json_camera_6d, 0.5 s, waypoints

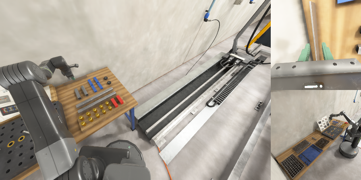R -600 -124 867, -19 36 91, 52 82 -22, 33. Base. Head -86 52. Camera 663, 0 -62 -79
{"arm": {"position": [-0.600, -0.124, 0.867], "rotation": [0.829, -0.436, 0.350, 0.524, 0.824, -0.216], "gripper": 0.033}, "base": [0.000, 0.000, 0.000], "head": [-1.500, 0.901]}

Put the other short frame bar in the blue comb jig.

{"arm": {"position": [-0.609, -0.109, 0.907], "rotation": [0.829, -0.438, 0.346, 0.524, 0.825, -0.211], "gripper": 0.033}, "base": [0.000, 0.000, 0.000], "head": [-1.499, 0.901]}
